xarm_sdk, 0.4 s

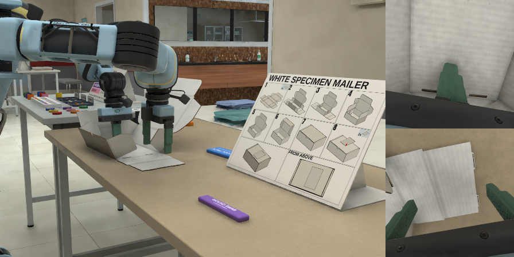R 477 -240 59, 0 5 -100, 2 -100 -5, 110. L 486 62 16, 0 -13 -99, -100 8 -1, 0. Base. Camera -138 -1355 331, 54 82 -17, 83 -55 0
right.set_servo_cartesian([477.1, -240.0, 59.2, -177.3, 0.2, 1.1])
right.set_gripper_position(850)
left.set_servo_cartesian([486.3, 61.9, 15.8, -179.5, -7.6, -94.5])
left.set_gripper_position(0)
base.move(0.0, 0.0, 0.0)

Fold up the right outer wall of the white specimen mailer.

right.set_servo_cartesian([477.3, -239.8, 16.4, -177.6, -0.1, 1.1])
left.set_servo_cartesian([485.4, 62.5, 4.0, -179.8, -7.8, -94.6])
left.set_gripper_position(2)
base.move(0.2, 0.0, 0.0)
